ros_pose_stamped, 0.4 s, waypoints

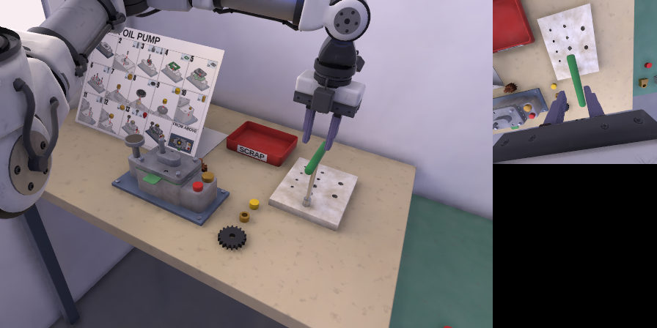R 688 -221 192, 0 0 -100, 0 -100 0, 34. Base. Camera 124 -336 517, 74 34 -58, 46 -88 7
pose: {position: {x: 0.6883, y: -0.2215, z: 0.1921}, orientation: {x: -1.000, y: 0.002, z: -0.002, w: 0.002}}
gripper: {position: 0.0339}
base: {forward: 0.0000, left: 0.0000, turn_left: 0.000}

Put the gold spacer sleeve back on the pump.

pose: {position: {x: 0.6461, y: -0.1692, z: 0.1795}, orientation: {x: -1.000, y: 0.002, z: 0.000, w: 0.003}}
